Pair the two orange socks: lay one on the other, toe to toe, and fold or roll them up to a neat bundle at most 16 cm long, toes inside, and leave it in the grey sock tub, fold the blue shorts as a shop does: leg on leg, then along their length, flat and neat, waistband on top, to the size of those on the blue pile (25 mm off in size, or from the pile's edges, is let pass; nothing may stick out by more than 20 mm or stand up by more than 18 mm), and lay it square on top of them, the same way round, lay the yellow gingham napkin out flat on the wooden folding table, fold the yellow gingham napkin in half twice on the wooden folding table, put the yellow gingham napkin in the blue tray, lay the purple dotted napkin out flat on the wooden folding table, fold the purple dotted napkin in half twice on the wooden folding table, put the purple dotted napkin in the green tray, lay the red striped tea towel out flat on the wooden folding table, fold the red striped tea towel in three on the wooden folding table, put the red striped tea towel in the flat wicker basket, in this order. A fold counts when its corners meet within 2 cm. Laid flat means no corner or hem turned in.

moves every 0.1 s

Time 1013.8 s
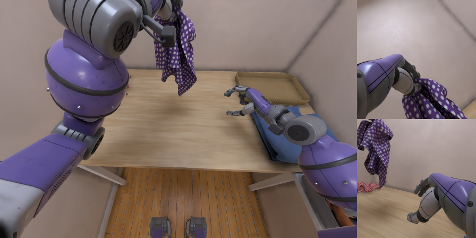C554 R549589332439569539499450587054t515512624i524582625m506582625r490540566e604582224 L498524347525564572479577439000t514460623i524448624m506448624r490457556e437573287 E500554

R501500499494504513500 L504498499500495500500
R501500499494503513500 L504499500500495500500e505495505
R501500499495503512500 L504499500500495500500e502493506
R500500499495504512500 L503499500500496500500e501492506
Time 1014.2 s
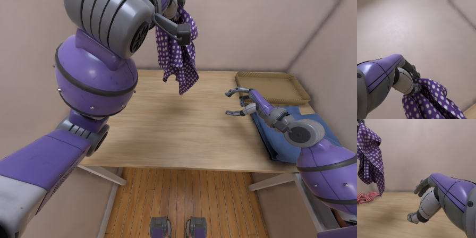C554 R549588332429559537512459590054t515512624i524582625m506582625r490540566e602584222 L499524347520564574484577438000t514460623i524448624m506448624r490457556e440571289 E500554

R500500499494504513500 L504498500500496500500e502491506
R498501500494504513500 L504498500500495500500e502491506
R497501502495504512500 L504499500500495500500e502491505
R494501503495504512500 L504500500500496501500e502491505
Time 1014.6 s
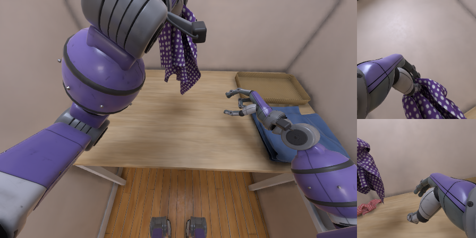C554 R548588332420548537525470592054t515512624i524582625m506582625r490540566e597588221 L501523347515564575488577437000t514460623i524448624m506448624r490457556e441568292 E500554

R493501503494504513500 L504499500500496500500e502490506
R492502504494504513500 L504499500500496500500e502490506
R492502504494504513500 L504498499500496500500e503490506
R492502504494504512500 L503498500500495500500e503490506
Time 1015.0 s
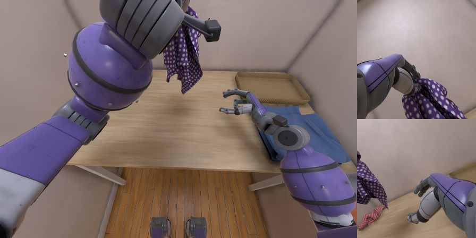C554 R544588333415536538534484592054t515512624i524582625m506582625r490540566e590593221 L502523347510564576491577437000t514460623i524448624m506448624r490457556e441564294 E500554

R492502504494504512500 L503499500500495500500e504490506
R492501504495504512500 L504499500500496500500e506492505
R492502503495504513500 L504498500499496500500
R492502503495504513500 L504498500500496500500
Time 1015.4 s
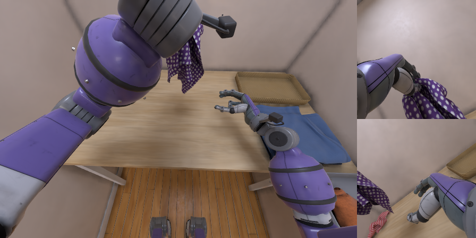C554 R541588335411522541542499591054t515512624i524582625m506582625r490540566e581598221 L504522347505564576496576436000t514460623i524448624m506449624r490457556e444560296 E500554

R492502504494503513500 L504498500500496500500
R491502504494503513500 L504499500500495500500
R492502504494504513500 L504499500500495500500
R492502504494504512500 L504499500500496500500
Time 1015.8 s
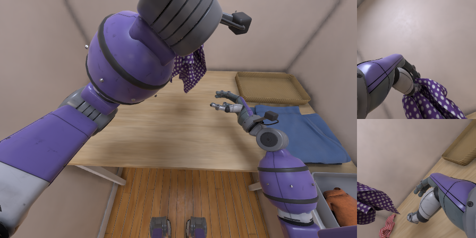C554 R537589337411509544545515588054t515512624i524582625m506582625r490540566e572601221 L505521347500564577501577436000t514460623i524448624m506449624r490457556e448558297 E500554

R491502504495504512500 L504498500500496500500
R491502503495504513500e481504500 L504499500500495500500
R491502503494504513500e488502499 L504499500500496500500
R493501503495503510500e494501500 L503499500500497500500
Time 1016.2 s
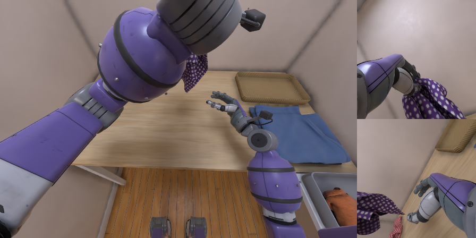C554 R533589339413496549546531584055t515512624i524582625m506582625r490540566e565603222 L507521347495564576505577436000t514460623i524448624m506449624r490457556e452557298 E500554

R495500502497502507500e496501501 L502500500500497501500
R497500501e497501500 L501500500
R499500501499501501500e499500500 L501499500500500500500
hold
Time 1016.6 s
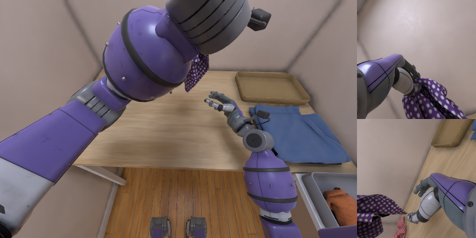C554 R532589339414492551545537581055t515512624i524582625m506582625r490540566e564603222 L507521348493564576506577436000t514460623i524448624m506449624r490457556e453556299 E500554

R500500500500500500500
hold
hold
hold
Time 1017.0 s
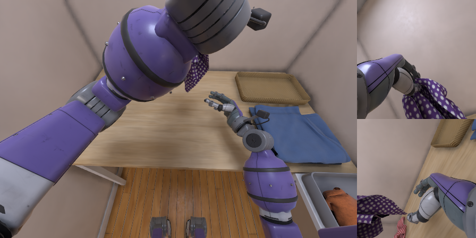C554 R532589339414492551545537581055t515512624i524582625m506582625r490540566e564603222 L507521348493564576506577436000t514460623i524448624m506449624r490457556e453556299 E500554

hold
hold
hold
hold
hold
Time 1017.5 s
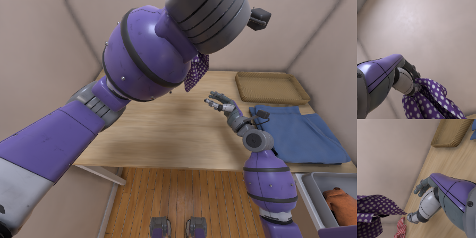C554 R532589339414492551545537581055t515512624i524582625m506582625r490540566e564603222 L507521348493564576506577436000t514460623i524448624m506449624r490457556e453556299 E500554

hold
hold
hold
hold
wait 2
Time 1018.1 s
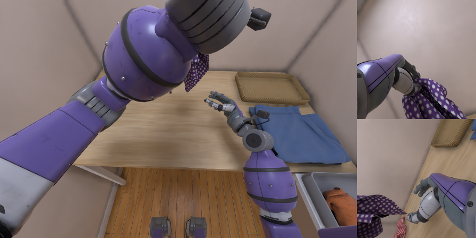C554 R532589339414492551545537581055t515512624i524582625m506582625r490540566e564603222 L507521348493564576506577436000t514460623i524448624m506449624r490457556e453556299 E500554

hold
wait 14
R495500503501500501500e500500503
R490499506e501500506
R487499508501501502500e502500508
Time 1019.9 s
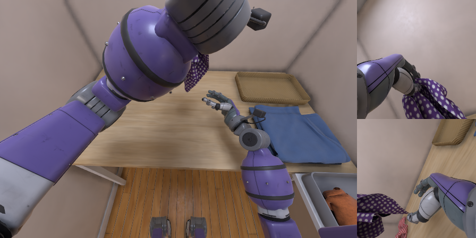C554 R529589341415490551545536582055t515512624i524582625m506582625r490540566e564603223 L507521348493564576506577436000t514460623i524448624m506449624r490457556e453556299 E500554

R488500508501501502500e502500508
R487500508501501502500e501500508
R488499508501501502500e500500508
R488499508501501502500e498500509
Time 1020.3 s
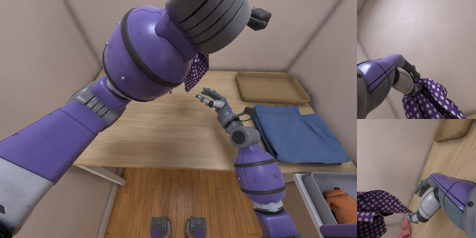C554 R524589345416487552545536582055t515512624i524582625m506582625r490540566e564603227 L507521348493564576506577436000t514460623i524448624m506449624r490457556e453556299 E500554

R487499508501501502500e497501509
R487499508
R488500508501501502500
R488499508501501502500
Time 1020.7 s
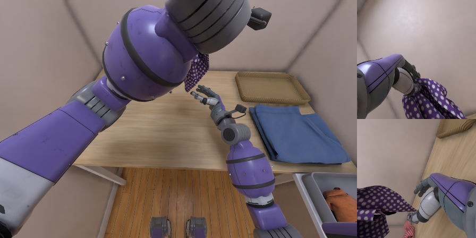C554 R519588348417484553545536582055t515512624i524582625m506582625r490540566e561604230 L507521348493564576506577436000t514460623i524448624m506449624r490457556e453556299 E500554

R488500508501501502500
R488499508501501502500
R488499508501501502500
R487499508
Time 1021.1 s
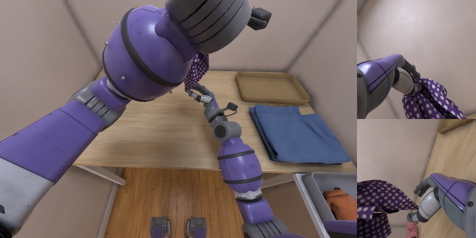C554 R513588352418480554545537582055t515512624i524582625m506582625r490540566e555604233 L507521348493564576506577436000t514460623i524448624m506449624r490457556e453556299 E500554

R488499507501501501500
R493500504
R497500501
hold
